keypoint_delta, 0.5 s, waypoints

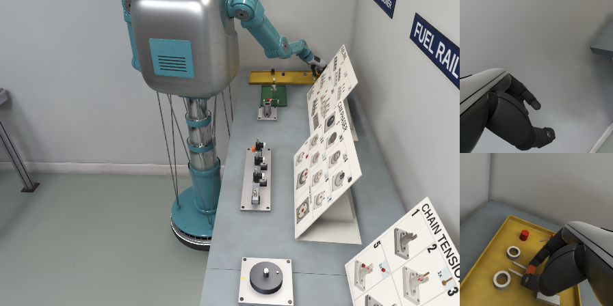R 448 822 1851, 9 94 33, 96 0 -28, 5, tips 15 32 125, 15 60 126, 7 44 74. L -231 680 1913, 0 100 1, -32 1 -95, 21, tips 15 -22 124, 15 -72 125, 6 -43 74. Base. Camera 1704, -3 58 81, 100 6 0

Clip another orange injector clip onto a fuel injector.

R500460500505499499495499502t501515496i502485496m500500495 L500500500t500500500i500500500m500500501 B500500500
